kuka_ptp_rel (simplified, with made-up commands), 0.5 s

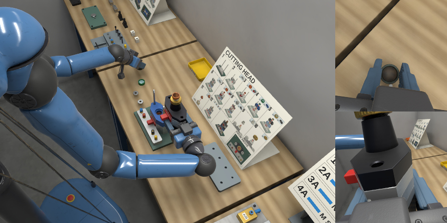R joints 44 9 77 87 -111 -95, 461 -294 228, 38 92 -2, 92 -38 0, 60. L joints -12 22 58 -17 -43 26, 689 128 59, 64 6 -77, 10 -100 0, 32. Torso joints 832. Base. Camera -49 -723 1105, 46 41 -79, 67 -74 0

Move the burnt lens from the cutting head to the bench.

R: PTP_REL {A1 -0.12, A2 0.09, A3 -0.16, A4 -0.05, A5 0.12, A6 -0.03}
R: GRIP(50.5)
L: PTP_REL {A1 0.14, A2 4.59, A3 -14.38, A4 -6.11, A5 8.79, A6 7.72}
L: GRIP(46.1)
